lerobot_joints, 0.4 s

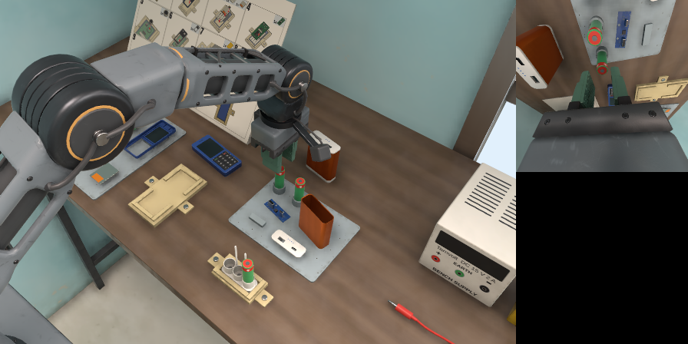R joints 9 49 68 0 64 85, 628 -92 93, -1 0 -100, -100 7 1, 29. Torso joints 505. Camera 134 -426 732, 52 40 -75, 61 -80 -1
{"j1.pos": 9.2, "j2.pos": 48.8, "j3.pos": 67.5, "j4.pos": 0.0, "j5.pos": 64.0, "j6.pos": 84.7, "grip.pos": 31, "t1.pos": 505.0}

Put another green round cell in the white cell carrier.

{"j1.pos": 9.2, "j2.pos": 49.1, "j3.pos": 68.2, "j4.pos": 0.1, "j5.pos": 62.9, "j6.pos": 84.7, "grip.pos": 31, "t1.pos": 505.0}
